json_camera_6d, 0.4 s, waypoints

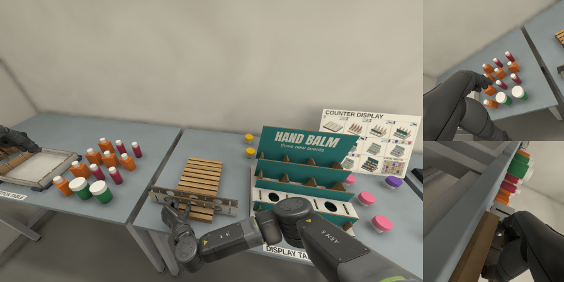R -127 246 653, 18 -36 92, -98 -13 14, 35, tips 15 12 124, 15 81 125, 6 43 72, -10 40 64, -21 39 58. L -449 56 370, 0 78 63, 6 63 -78, 96, tips 15 12 123, 21 -106 124, 4 -106 125, -13 -107 122, -28 -104 102. Base. Head -3 39. Camera 1490, 0 -78 -62
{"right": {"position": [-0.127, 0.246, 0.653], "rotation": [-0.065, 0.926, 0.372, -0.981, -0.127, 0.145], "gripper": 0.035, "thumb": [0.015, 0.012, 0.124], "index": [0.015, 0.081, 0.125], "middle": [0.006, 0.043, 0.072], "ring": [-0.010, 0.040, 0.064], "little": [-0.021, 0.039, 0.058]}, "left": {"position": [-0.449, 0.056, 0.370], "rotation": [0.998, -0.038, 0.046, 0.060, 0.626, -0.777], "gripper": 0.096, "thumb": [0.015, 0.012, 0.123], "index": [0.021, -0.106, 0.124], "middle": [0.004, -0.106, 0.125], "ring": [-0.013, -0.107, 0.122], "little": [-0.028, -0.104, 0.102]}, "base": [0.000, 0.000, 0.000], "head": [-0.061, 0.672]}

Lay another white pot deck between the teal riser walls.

{"right": {"position": [-0.128, 0.231, 0.640], "rotation": [-0.065, 0.926, 0.372, -0.981, -0.127, 0.144], "gripper": 0.020, "thumb": [0.016, 0.026, 0.123], "index": [0.016, 0.067, 0.124], "middle": [0.006, 0.043, 0.069], "ring": [-0.010, 0.040, 0.060], "little": [-0.021, 0.040, 0.054]}, "left": {"position": [-0.449, 0.056, 0.370], "rotation": [0.998, -0.038, 0.046, 0.060, 0.626, -0.778], "gripper": 0.096, "thumb": [0.015, 0.012, 0.123], "index": [0.021, -0.106, 0.124], "middle": [0.004, -0.106, 0.125], "ring": [-0.013, -0.107, 0.122], "little": [-0.028, -0.104, 0.102]}, "base": [0.000, 0.000, 0.000], "head": [-0.061, 0.672]}
